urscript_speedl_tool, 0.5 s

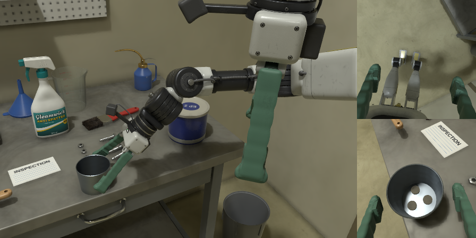R -188 577 687, -67 72 -17, -24 1 97, 124. L 108 229 345, 0 100 0, 26 0 96, 124. Camera 627, 2 51 86, 100 -4 0

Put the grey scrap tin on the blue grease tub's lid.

speedl(in_tool([0.000, 0.001, 0.034, -0.01, -0.01, -0.01]), a=5) # right
rq_move(90) # right
speedl(in_tool([0.000, 0.000, 0.000, 0.00, 0.00, 0.00]), a=5) # left
rq_move(0) # left
